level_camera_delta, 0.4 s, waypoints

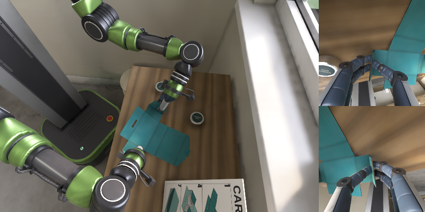R -93 600 123, -15 93 32, -59 18 -78, 0, tips 0 -6 144, 12 6 145, -12 7 146. L 8 597 323, -36 93 -10, -28 -21 -93, 0, tips 0 7 144, 12 -6 146, -12 -5 145. Base. Camera 1380, 0 88 48, 100 0 0

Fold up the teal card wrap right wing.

R501498500507500516500t500525485i500475486m500477487 L502499499508501517500t500472482i500526486m500521488 B500500500
